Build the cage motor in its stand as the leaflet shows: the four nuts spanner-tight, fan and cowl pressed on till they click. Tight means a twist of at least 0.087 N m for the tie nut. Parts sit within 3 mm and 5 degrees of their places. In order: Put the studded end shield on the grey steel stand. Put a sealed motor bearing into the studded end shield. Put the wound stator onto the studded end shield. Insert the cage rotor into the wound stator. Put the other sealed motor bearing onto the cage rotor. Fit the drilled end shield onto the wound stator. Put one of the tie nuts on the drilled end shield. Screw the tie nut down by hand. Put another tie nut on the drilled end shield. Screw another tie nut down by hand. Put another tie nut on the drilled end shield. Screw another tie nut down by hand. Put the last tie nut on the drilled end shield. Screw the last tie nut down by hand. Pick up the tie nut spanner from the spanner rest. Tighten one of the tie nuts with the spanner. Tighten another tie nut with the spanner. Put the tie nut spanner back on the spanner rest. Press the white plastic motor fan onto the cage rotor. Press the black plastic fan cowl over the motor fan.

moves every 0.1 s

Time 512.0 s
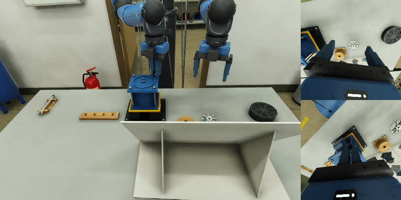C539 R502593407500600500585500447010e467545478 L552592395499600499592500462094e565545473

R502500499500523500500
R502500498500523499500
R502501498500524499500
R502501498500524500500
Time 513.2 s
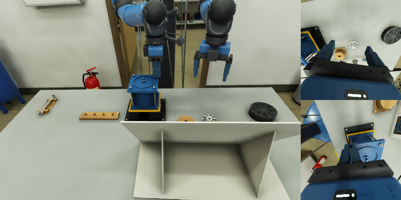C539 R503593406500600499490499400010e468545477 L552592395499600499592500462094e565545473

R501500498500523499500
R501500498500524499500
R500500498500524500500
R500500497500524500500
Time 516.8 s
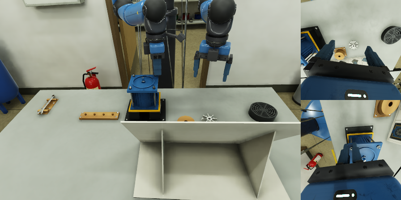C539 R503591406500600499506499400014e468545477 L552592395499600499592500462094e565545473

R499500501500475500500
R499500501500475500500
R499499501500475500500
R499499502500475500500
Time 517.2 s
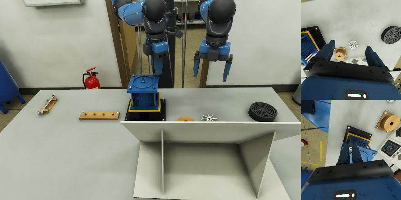C539 R503590406500600499548499412014e468545477 L552592395499600499592500462094e565545473

R498500503500475500500
R498501503500475500500
R498501502500476500500
R499500501500476500500
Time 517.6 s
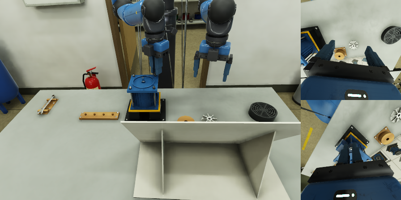C539 R502591407501600499574499433014e467545478 L552592395499600499592500462094e565545473

R499500501500475500500
R498500502500475500500
R498500502500475500500
R498500500500475500500
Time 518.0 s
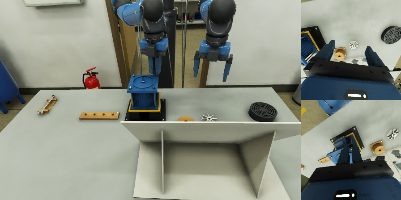C539 R501591408501600500596499470014e467545479 L552592395499600499592500462094e565545473

R498499499500475500500
R499499500500475500500
R499500500500476501500
R498500500500476501500
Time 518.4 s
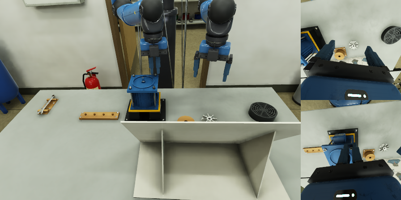C539 R501591408501600500600499504014e466545479 L552592395499600499592500462094e565545473

R498500500500475500500
R498500499500475500500
R498499499500476500500
R499499499500480500500
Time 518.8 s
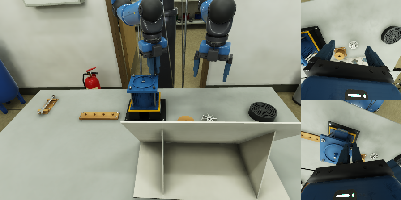C539 R500591407501600500589499545014e466545479 L552592395499600499592500462094e565545473

R500500500500486500500
R500502500500492500500
R500504500500496500500
R500505500
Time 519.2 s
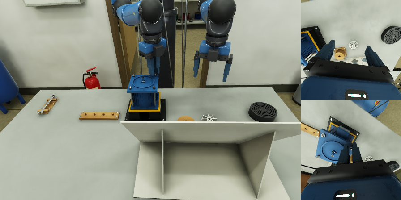C539 R500592407501600500582499558014e466545479 L552592395499600499592500462094e565545473

R501505500
hold
hold
hold
R500500501500500500497
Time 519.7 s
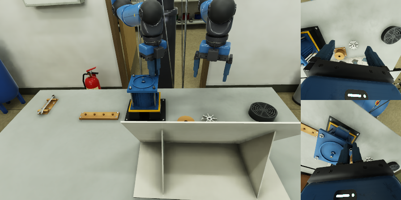C539 R500593407501600500582499558014e466545479 L552592395499600499592500462094e565545473

hold
hold
R500499500500500500496
hold
hold
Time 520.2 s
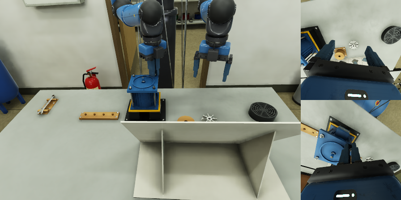C539 R500593407500600500582500558010e466545479 L552592395499600499592500462094e565545473

hold
hold
R501499501500505500500
R501499501500511500500
R502499501500517500500
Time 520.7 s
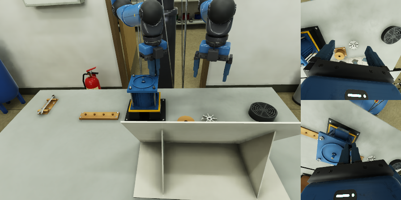C539 R500593407500600500588500548010e466545479 L552592395499600499592500462094e565545473

R502499502500522500500
R502500502500524499500
R503500502500524499500
R503500501500524500500
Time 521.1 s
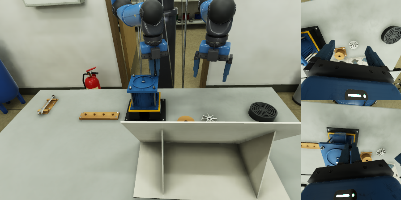C539 R501593408500600500599500514010e466545479 L552592395499600499592500462094e565545473

R502500501500524500500
R503499501500524499500
R503499501501524499500
R503499501501524500500
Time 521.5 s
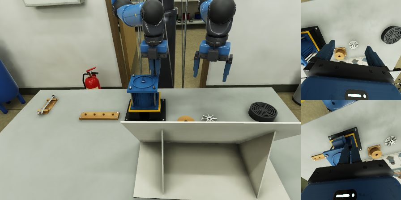C539 R501593408501600500597499477010e467545479 L552592395499600499592500462094e565545473

R502500500500524500500
R502500500500524500500
R502500500500524500500
R502499499500523500500
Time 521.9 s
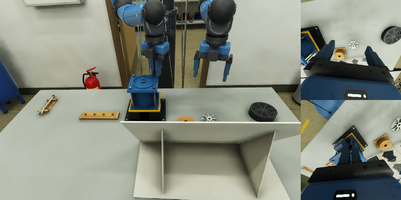C539 R502593407500600500582500443010e467545478 L552592395499600499592500462094e565545473

R502499499500523499500
R502500499500524499500
R502500499500524500500
R502500499500524500500
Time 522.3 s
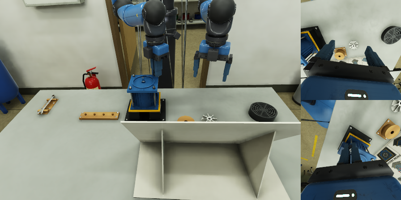C539 R503593407500600500556500417010e467545478 L552592395499600499592500462094e565545473

R502500498500524500500
R501500498500523500500
R500499499499523500500
R500499499499524500500
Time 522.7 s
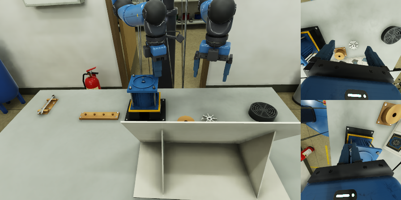C539 R503593406500600499523499403010e468545477 L552592395499600499592500462094e565545473

R500499499500524500500
R500499498500524500500
R500499498500524500500
R500499498500523500500
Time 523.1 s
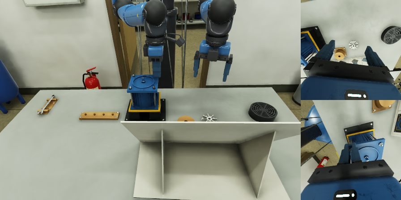C539 R503593405500600500486500401010e468545476 L552592395499600499592500462094e565545473

R500500498500523500500
R500500498500524500500
R499500499499524500500
R499500498499524500500
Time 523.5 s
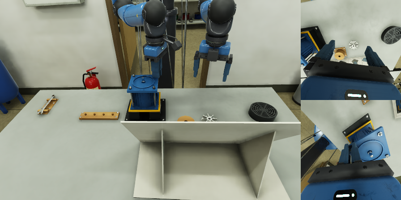C539 R503593405500600499451499413010e468545476 L552592395499600499592500462094e565545473

R499500498500524500500
R499500498500524500500
R499500498500523500500
R499500499500518500500
